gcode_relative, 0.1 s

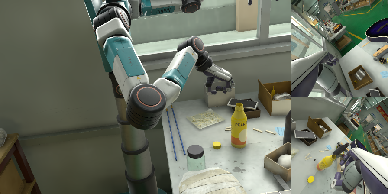R 382 -219 258, -3 -5 -100, 100 0 -3, 9, tips 17 27 104, 18 66 105, 7 36 86, -9 32 78, -19 32 71. L 635 32 535, 0 0 -100, -100 0 0, 93, tips 15 10 122, 21 -103 119, 4 -105 123, -13 -106 119, -28 -102 98. Camera 145 -1129 751, -4 89 -45, 99 -2 -14

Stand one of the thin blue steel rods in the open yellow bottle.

T1 G91 G1 X-9.7 Y12.0 Z-17.6 A-0.4 B0.2 C0.0 S7.1
T1 M100 (index) 0.2 -1.0 -0.1
